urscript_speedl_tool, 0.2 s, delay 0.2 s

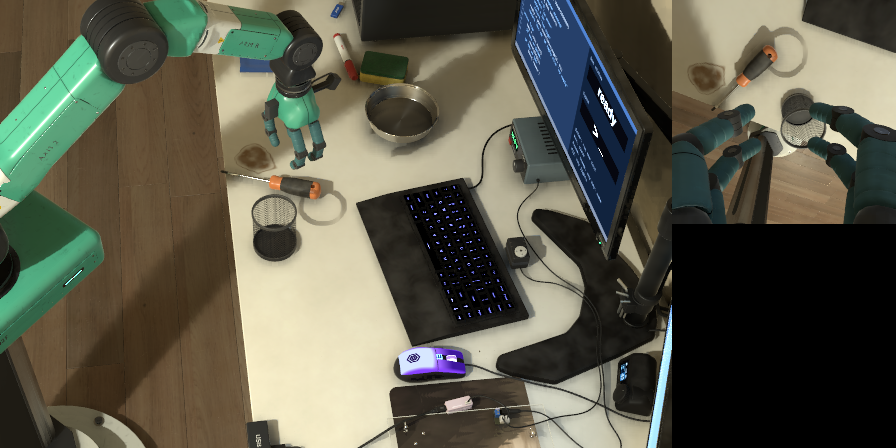R -36 1463 1332, 0 100 0, 56 0 -83, 49, tips 18 -34 147, 18 31 146, -18 31 146, -18 -31 146. Camera 2404, 2 78 62, 100 -3 0

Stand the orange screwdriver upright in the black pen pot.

speedl(in_tool([0.030, -0.109, 0.135, 0.00, 0.03, 1.25]), a=5)
rq_move(143)
set_thumb([0.000, 0.000, 0.000])
set_index([0.000, 0.000, 0.000])
set_middle([0.000, 0.000, 0.000])
set_ring([0.000, 0.000, 0.000])
